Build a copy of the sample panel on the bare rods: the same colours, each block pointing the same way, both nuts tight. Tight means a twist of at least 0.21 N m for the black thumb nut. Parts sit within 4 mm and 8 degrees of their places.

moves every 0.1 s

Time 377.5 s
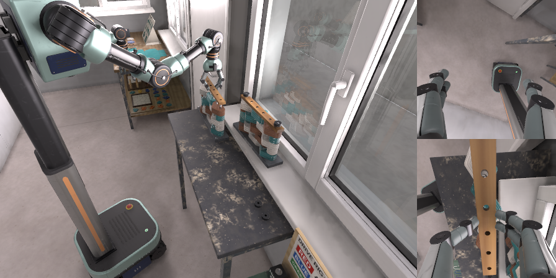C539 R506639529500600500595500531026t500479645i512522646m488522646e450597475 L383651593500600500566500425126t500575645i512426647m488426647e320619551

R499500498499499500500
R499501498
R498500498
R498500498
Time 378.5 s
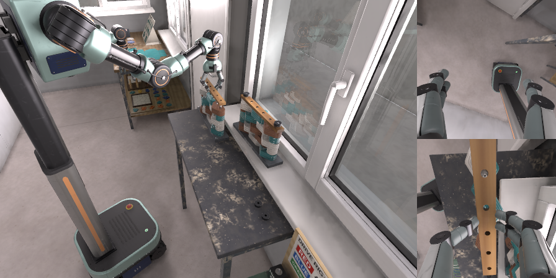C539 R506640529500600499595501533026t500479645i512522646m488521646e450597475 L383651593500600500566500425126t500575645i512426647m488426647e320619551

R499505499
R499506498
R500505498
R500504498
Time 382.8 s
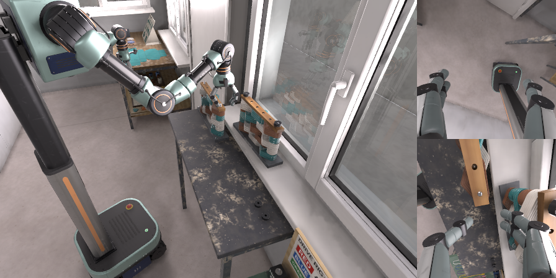C539 R520638489508600503598492520048t500467646i512532647m488532647e458608439 L383651593500600500566500425126t500575645i512426647m488426647e320619551

R514501449501512501500
R513503449500513501500
R512504449500514501500
R510505449501515501500
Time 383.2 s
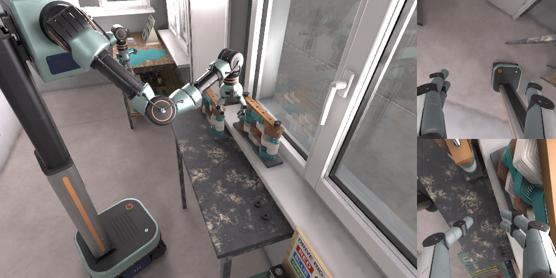C539 R527640465507600502600493500048t500467646i512532647m488532647e462605418 L383651593500600500566500425126t500575645i512426647m488426647e320619551

R510505448501516502500
R511505448501516502500
R512506449501516501500
R512507449500516501500
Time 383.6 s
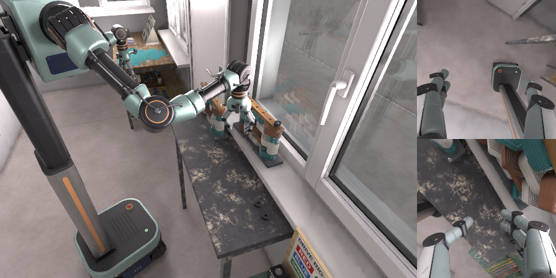C539 R531642446505600502598495479048t500467646i512532647m488532647e463596398 L383651593500600500566500425126t500575645i512426647m488426647e320619551

R512507451500515502500
R514506451500515502500
R515505452500515501500
R515506449500514501500
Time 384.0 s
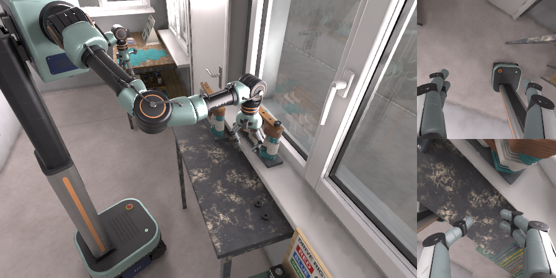C539 R538645425503600501591498458048t500467646i512532647m488532647e464587389 L383651593500600500566500425126t500575645i512426647m488426647e321619551

R514506450500513501500
R514506455499512501500
R514505459499511501500
R512505466499509501500
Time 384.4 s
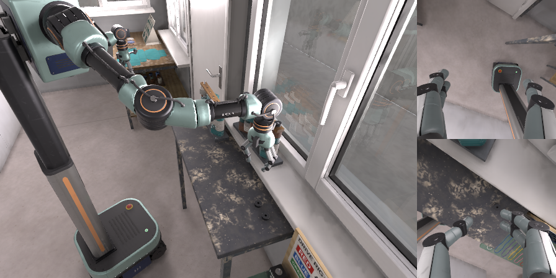C539 R545648405501600501581500441048t500467646i512532647m488532647e467583389 L383651593500600500566500425126t500575645i512426647m488426647e321619551

R510504473499507500500
R507502479499505500500
R503500485499503500500
R500500492
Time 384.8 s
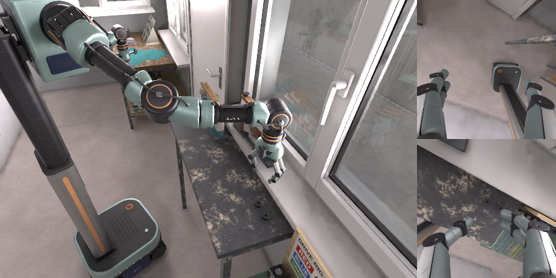C539 R549650393499600500575501434048t500467646i512532647m488532647e470582393 L383651593500600500566500425126t500575645i512426647m488426647e321619551

R499499497
hold
hold
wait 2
R498498501
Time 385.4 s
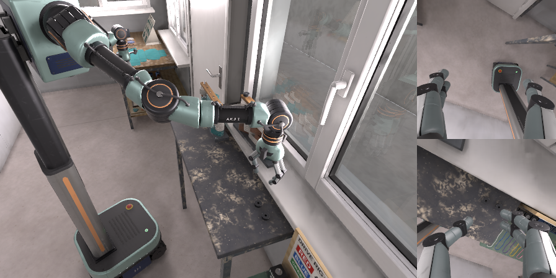C539 R549650393500600500575500434048t500467646i512532647m488532647e471582393 L383651593500600500566500425126t500575645i512426647m488426647e321619551

R497498501
R497498501
hold
hold
hold
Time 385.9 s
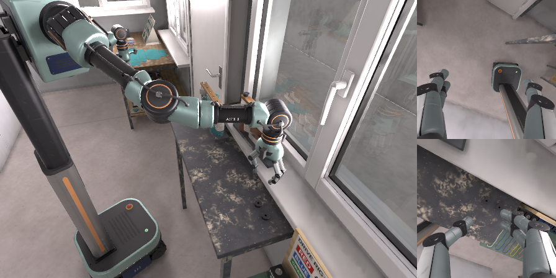C539 R549650393500600500575500434048t500467646i512532647m488532647e470582393 L383651593500600500566500425126t500575645i512426647m488426647e321619551

R499501500 L498502500
R499506500e501508501 L498507500e501508500
R498514500e500516500 L498515500e501516501
R498521500e500522501 L499522500e501522500
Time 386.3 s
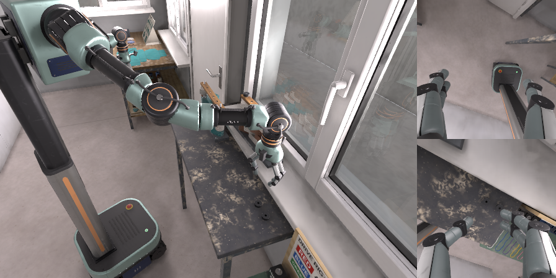C539 R549653393500600500575500434048t500467646i512532647m488532647e470585393 L383653593500600500566500425126t500575645i512426647m488426647e320622551

R499526500e501524504 L499527500e501523498
R498526501e501524503 L499527500e501523498
R498522501e500522501 L498522500e501522500
R498519500e500521500 L498520500e501522500
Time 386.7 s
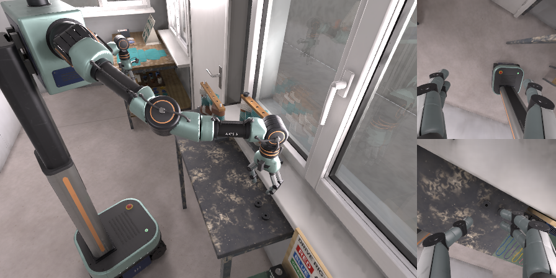C539 R549665393500600500575500434048t500467646i512532647m488532647e471595394 L383665593500600500566500425126t500575645i512426647m488426647e320632550

R498519500e500521500 L498520500e501521500
R498519500e500520501 L498520500e501521500
R498518500e501521501 L499520500e501521501
R499515500e500520499 L499517500e502521502
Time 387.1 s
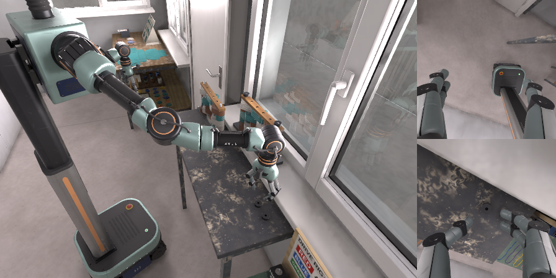C539 R549673393500600500575500434048t500467646i512532647m488532647e471604394 L383674593500600500566500425126t500575645i512426647m488426647e320641550

R499510500e500516498 L499510500e502517503
hold
hold
hold
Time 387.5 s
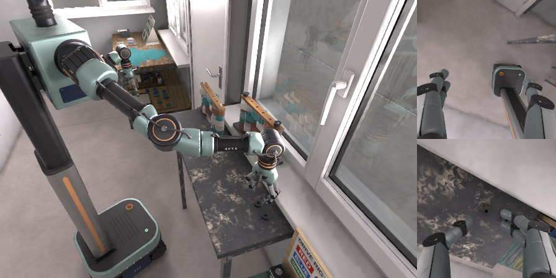C539 R549676393500600500575500434048t500467646i512532647m488532647e470608393 L383676593500600500566500425126t500575645i512426647m488426647e321645551

L498501500
hold
Rt500499500i500501500m500501500
Rt500490503i500509502m500510502
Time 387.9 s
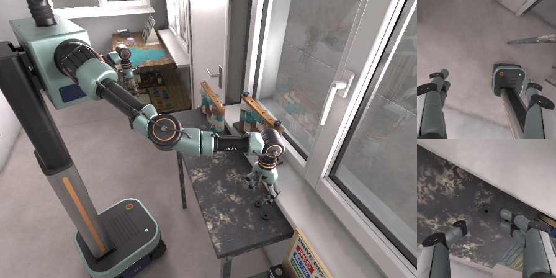C539 R549676393500600500575500434048t500467646i512532647m488532647e471608393 L383677593500600500566500425126t500575645i512426647m488426647e320645551

Rt500477504i500524503m500524503
Rt500467501i500530501m500531501
Rt500471498i500528498m500528498
Rt500482497i500520497m500520497
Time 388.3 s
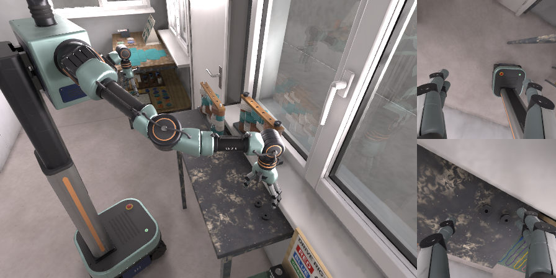C539 R549676393500600500575500434117t500432648i512566649m488566648e470608393 L383677593500600500566500425126t500575645i512426647m488426647e320645551

Rt500489497
hold
Rt500497499i500502499
Rt500507500i500494500m500494500
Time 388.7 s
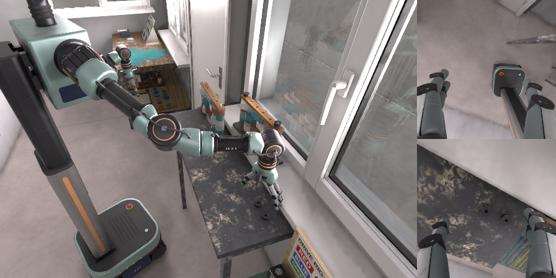C539 R549676393500600500575500434126t500425646i512573647m488573647e470608393 L383677593500600500566500425126t500575645i512426647m488426647e320645551

R498499500t500512500i500489500m500488500
R498501500t500511499i500489499
R498502500t500509499i500490499m500490499
R498504500t500507500i500489500m500490500
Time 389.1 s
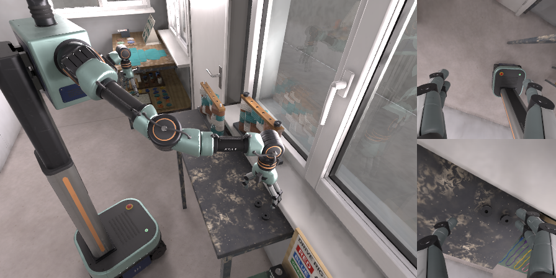C539 R549677393500600500575500434102t500439645i512559646m488558647e470608393 L383677593500600500566500425126t500575645i512426647m488426647e320645551

R498506499t500506500i500488500m500489500
R498507499t500506500i500488500m500489500
R498506500t500506500i500488500m500489500
R498506501t500507500i500488500m500489500
